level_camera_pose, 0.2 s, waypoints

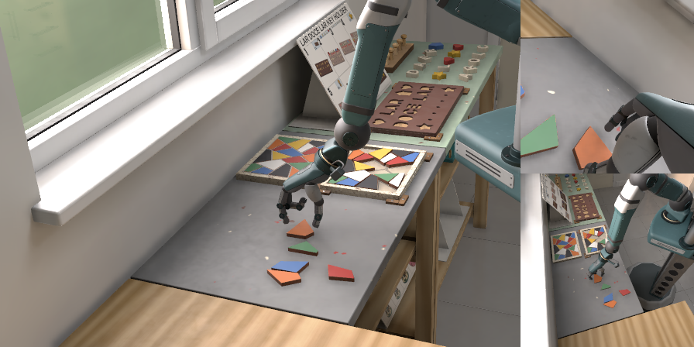R 23 836 1454, -4 99 -10, -93 0 36, 35, tips 15 13 124, 15 81 125, 6 44 75. Base. Camera 866, -4 44 90, 100 8 0
R506709613496599490407500536035t500500500i500500500m500500500 B500500500

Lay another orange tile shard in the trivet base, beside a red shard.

R506709613491598482412500547035t500501500i500499500
